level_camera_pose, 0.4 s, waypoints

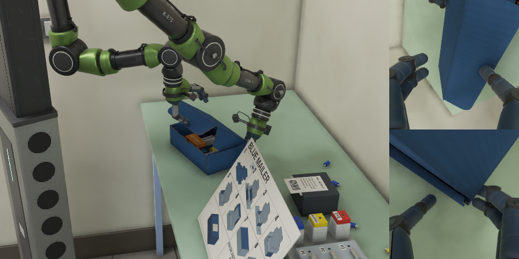R 177 989 1644, -20 94 28, 28 -22 94, 52, tips 0 -35 145, 12 34 147, -12 34 147. L -1 844 1663, 47 78 41, -59 63 -50, 75, tips 0 47 145, 12 -46 147, -12 -46 147. Base. Camera 1043, 0 48 87, 100 0 0
R544747661480594528528478594052t500500500i500500500m500500500 L500711666547578541441563450075t500500500i500500500m500500500 B500500500

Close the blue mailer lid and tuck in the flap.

R544747661479594528529478593053 L503720668545581538438559448066t500492500i500505500m500505500
